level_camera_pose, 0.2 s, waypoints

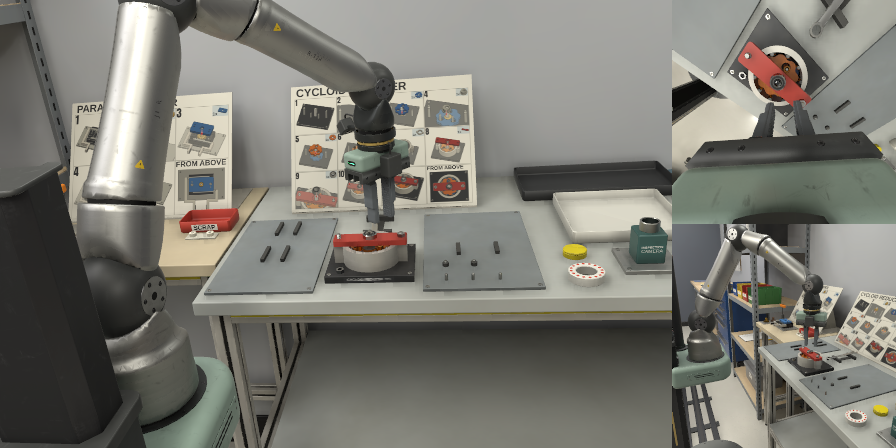R 40 411 1016, 0 100 0, 77 0 63, 26. Base. Camera 518, -4 39 92, 100 10 0
R510603504500600500577500563026 B500500500

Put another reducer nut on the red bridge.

R506603503500600500555500583026
